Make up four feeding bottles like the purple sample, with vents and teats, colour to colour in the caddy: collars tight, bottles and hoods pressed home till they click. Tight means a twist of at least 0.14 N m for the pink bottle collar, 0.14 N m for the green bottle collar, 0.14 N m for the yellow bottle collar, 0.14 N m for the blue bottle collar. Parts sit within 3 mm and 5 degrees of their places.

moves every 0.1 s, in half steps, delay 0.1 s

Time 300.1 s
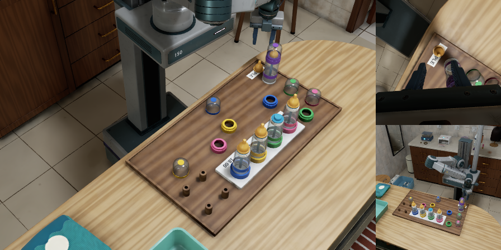C549 R569788593500600500599500490047e520697526

R498566498
R500544500
R500522500
hold
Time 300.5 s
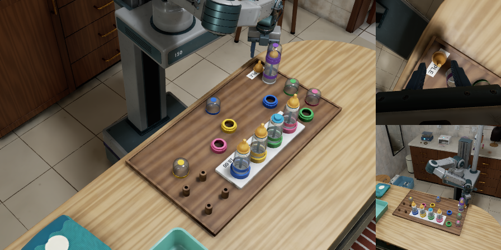C549 R569798592500600500599500489047e524703526

hold
R500500500
R500504500
R500518500
R500534498e514508502
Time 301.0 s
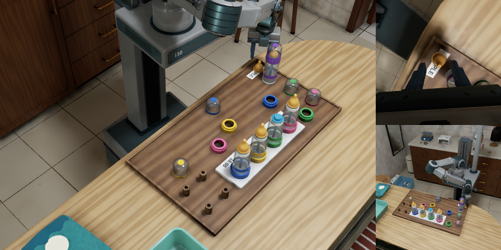C549 R569799592500600500599500489047e525704526

R500544498e523500510
R500542500500500500489e521506508
R500532500e514516502
R500522500e508514499
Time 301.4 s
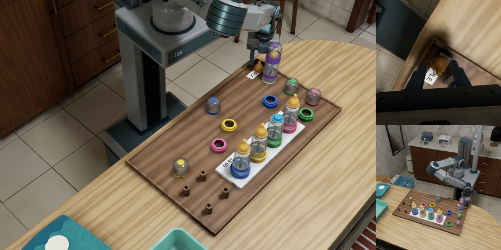C549 R569808592500600500599500489036e529706527

R500510500
hold
hold
R500500500500500500480
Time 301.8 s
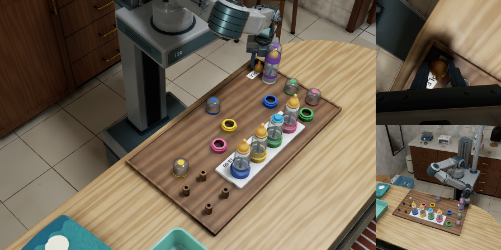C549 R569810592500600500599500489036e530707527

hold
hold
hold
hold
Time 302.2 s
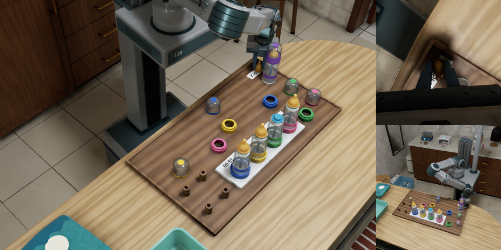C549 R569810592500600500599500489022e530707527

hold
R500474500
R500444500
R500418500
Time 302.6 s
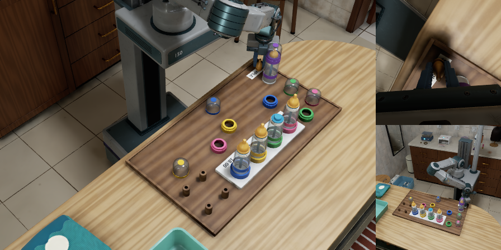C549 R569804592500600500599500489021e528703527

R500404500
R500396500
R500396498e452442508
R502398490e446452505
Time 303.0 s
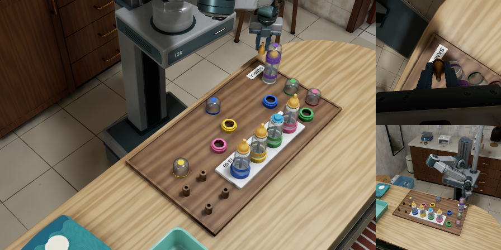C549 R569783592500600499599500490021e518688530

R502402476e439460502
R502418450e428476494
R503436425e425492487
R504458407e428506482
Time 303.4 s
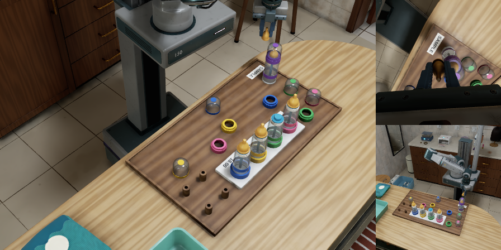C549 R570765582500600500599500490021e503683529

R503474399e434514481
R503486397e444520482
R504494395
R502502395
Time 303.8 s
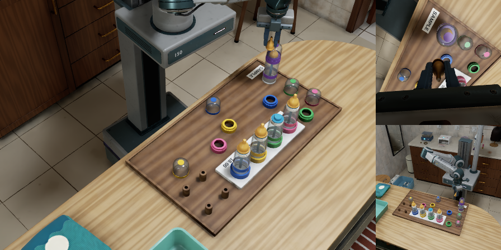C549 R571761560500600500599500490021e491687525

R502508395
R501512397
R503514397e478530486
R503518397e484534485
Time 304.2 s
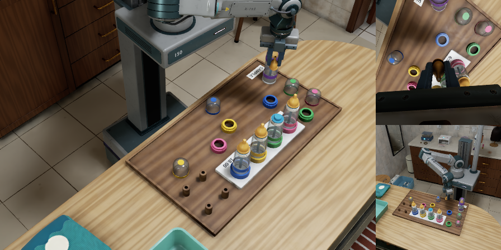C549 R571763538499600500599501489021e485692522

R503522397e490534486
R503526399e496528489
R503530401e505506497
R503532411e509504497
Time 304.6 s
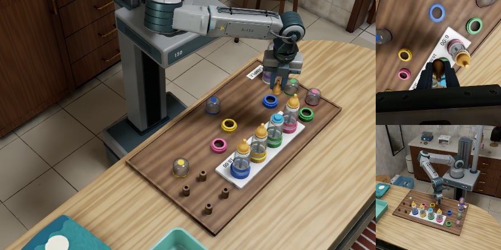C549 R572768516499600501599501489021e485698520

R503532423e509516493
R501530445e507520493
R501524468e506506499
R500514486e502496502
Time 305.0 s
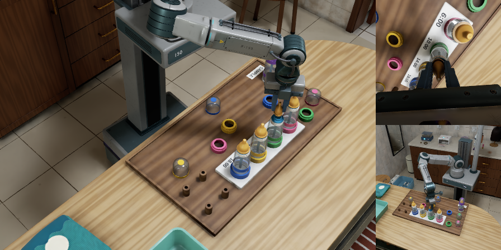C549 R572775503499600500599501489021e487701519

hold
hold
hold
R502502500
R500504500
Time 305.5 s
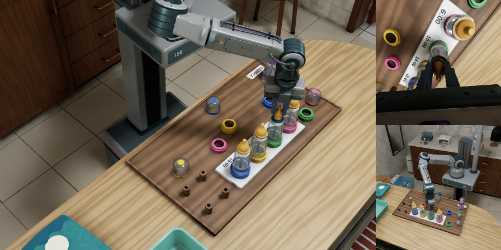C549 R572775503500600500599500489021e487700519

R500506500
R500506500500500498510
R500504500500500498506
hold
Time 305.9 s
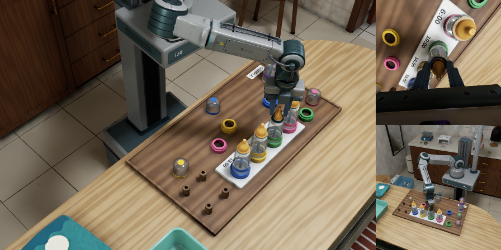C549 R572777502500600500599500489027e487701519

hold
hold
R500502500
R500504500
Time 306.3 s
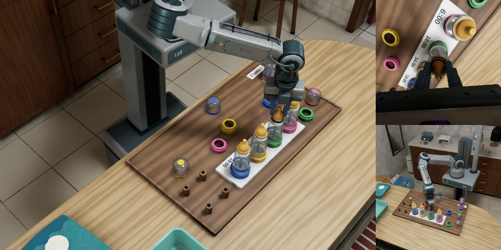C549 R572777502500600500599500489028e487701519

R500506500
R500508500500500500514
hold
hold
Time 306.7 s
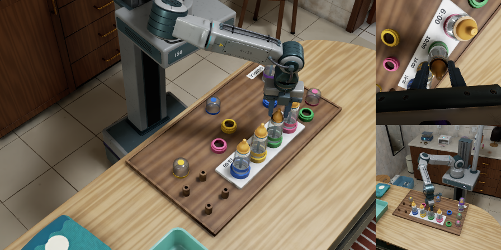C549 R572778502500600500599500489042e487702519

hold
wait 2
R500472500
R500440502
R493414505500492500500
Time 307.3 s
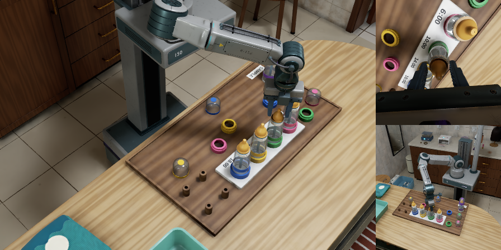C549 R572774502500600500599500489042e487699520

R481410507500480500500
R457450517500472500500
R434504529500468500522
R426548532500470500500
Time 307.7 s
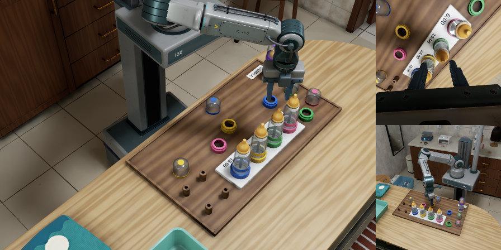C549 R566761505500600499600500505043e477693523

R430574533502474500500
R436588530502478502500
R441592526500480502500e457514505
R443592525500480500500e464508506
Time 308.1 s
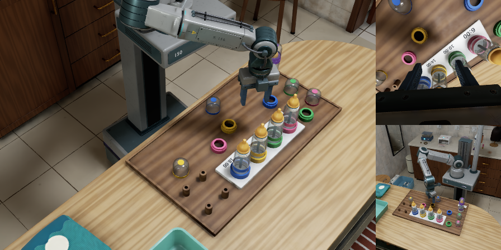C549 R551777512500600500597500524064e465698523

R447592523500480500500e477500506
R454590521500478500500e484510501
R463580516500478500500e485524495
R476556510500482500500e493520495
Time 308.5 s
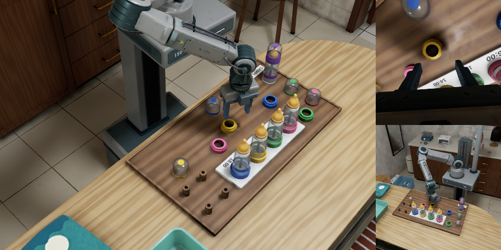C549 R540797516500600500592500539064e461701524

R487534506500486500500e500504498
R495516503500492500500
hold
hold
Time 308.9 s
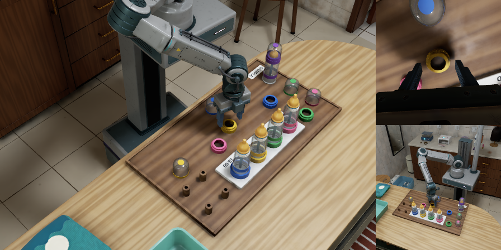C549 R538804518500600500588500547064e461701523

hold
R500508500
R500518500500500500487
R500520498
